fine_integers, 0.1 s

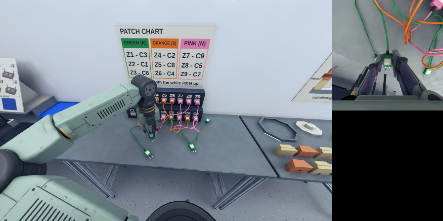R 549 200 941, 0 -1 -100, 66 -75 1, 24. Base. Camera 238 26 1360, 75 23 -62, 30 -95 0
54873,19992,94138,29322,11017,-54,2388,0,0,0

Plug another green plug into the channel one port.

55965,22233,95107,31025,4820,-67,8,6,1,-1
